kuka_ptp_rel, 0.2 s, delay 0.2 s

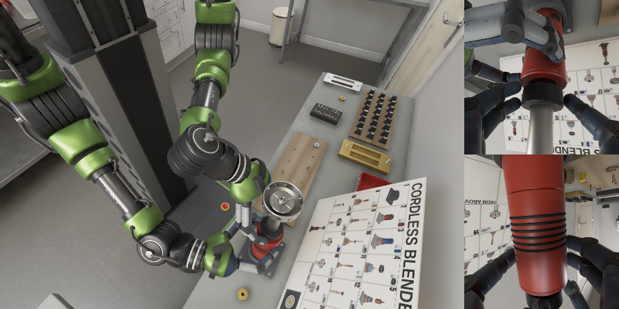R joints 5 -13 71 -50 36 -55, 473 -81 900, 47 87 -14, -88 47 -1, 53, tips 0 -36 146, 12 34 146, -12 34 146. L joints -55 5 89 -54 -97 -37, 473 -76 954, 62 -13 -77, 20 98 0, 50, tips 0 35 145, 12 -32 147, -12 -32 147. Torso joints 772. Base. Camera 521 -265 1434, -38 47 -79, 78 63 0

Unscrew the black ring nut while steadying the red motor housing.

R: PTP_REL {A1 1.72, A2 5.44, A3 -5.80, A4 -7.10, A5 8.49, A6 2.60}
R: GRIP(38.4)
L: PTP_REL {A1 7.55, A2 -2.69, A3 2.75, A4 12.21, A5 16.93, A6 -21.18}
L: GRIP(60.2)
